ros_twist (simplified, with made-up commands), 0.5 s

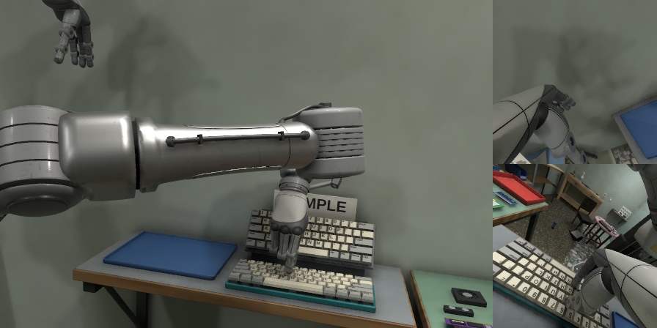R 491 -563 51, 3 -1 -100, -97 23 -4, 11, tips 15 31 135, 17 68 135, 7 47 76, -11 44 67. L 584 -68 441, 0 0 -100, -100 0 0, 104, tips 9 10 133, 25 -112 135, 6 -113 135, -11 -113 131. Base. Camera -398 -495 407, 98 4 -17, 5 -100 6

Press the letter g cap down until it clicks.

right_twist: {linear: {x: 0.016, y: -0.005, z: -0.008}, angular: {x: -0.02, y: -0.05, z: 0.00}}
right_gripper: {position: 0.010}
right_thumb: {thumb_x: 0.000, thumb_y: 0.002, thumb_z: -0.002}
right_index: {index_x: 0.000, index_y: 0.000, index_z: 0.000}
right_middle: {middle_x: 0.000, middle_y: 0.000, middle_z: 0.005}
right_ring: {ring_x: 0.000, ring_y: 0.000, ring_z: 0.006}
left_twist: {linear: {x: 0.000, y: 0.000, z: 0.000}, angular: {x: 0.00, y: 0.00, z: 0.00}}
left_gripper: {position: 0.104}
left_thumb: {thumb_x: 0.000, thumb_y: 0.000, thumb_z: 0.000}
left_index: {index_x: 0.000, index_y: 0.000, index_z: 0.000}
left_middle: {middle_x: 0.000, middle_y: 0.000, middle_z: 0.000}
left_ring: {ring_x: 0.000, ring_y: 0.000, ring_z: 0.000}
cmd_vel: {linear: {x: 0.000, y: 0.000}, angular: {z: 0.000}}
